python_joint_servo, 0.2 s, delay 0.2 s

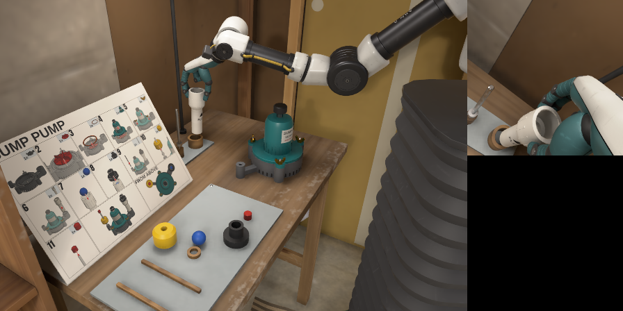R joints 36 14 68 -2 -66 19, 628 -389 984, 5 -3 -100, 92 -39 6, 41, tips 15 17 124, 24 73 126, 6 73 125, -10 42 56, -22 42 51. Torso joints 462. Base. Camera 441 643 1410, 6 -85 -52, -100 -7 0
arm.servo_j([0.631, 0.239, 1.191, -0.030, -1.159, 0.324])
arm.gripper.move(0.041)
arm.move_thumb(0.015, 0.017, 0.124)
arm.move_index(0.024, 0.073, 0.126)
arm.move_middle(0.006, 0.073, 0.125)
arm.move_ring(-0.010, 0.042, 0.056)
arm.move_little(-0.022, 0.042, 0.051)
torso.move(0.462)
base.move(0.000, 0.000, 0.000)

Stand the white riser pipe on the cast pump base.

arm.servo_j([0.381, 0.362, 1.536, 0.167, -1.055, 0.136])
arm.gripper.move(0.026)
arm.move_thumb(0.016, 0.032, 0.122)
arm.move_index(0.023, 0.066, 0.125)
arm.move_middle(0.006, 0.066, 0.123)
arm.move_ring(-0.011, 0.043, 0.056)
